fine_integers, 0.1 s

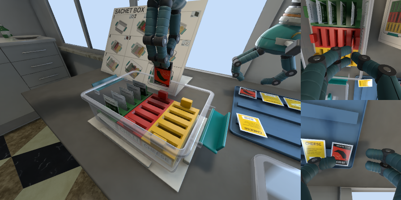R 571 -195 61, 10 8 -99, 13 99 9, 46, tips 0 -33 129, 12 31 131, -12 31 131. L 436 59 144, -6 2 -100, 94 -34 -6, 0, tips 0 8 145, 12 -7 146, -12 -7 146. Base. Head 15 35. Camera 193 23 210, 79 21 -58, 26 -97 0
57146,-19452,6081,2023,30356,1356,4649,0,-3257,12943,1151,3104,13079,-1151,3100,13077,43553,5916,14431,-25371,-17701,526,0,0,850,14470,1151,-659,14648,-1152,-674,14634,0,0,0,2639,6183

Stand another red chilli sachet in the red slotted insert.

58544,-21040,4901,4774,30764,433,4676,0,-3276,12945,1151,3114,13069,-1152,3108,13068,43549,5964,12406,-25326,-17755,554,0,0,73,14123,1151,-81,14409,-1151,-92,14396,3,-3,-1,2647,6153
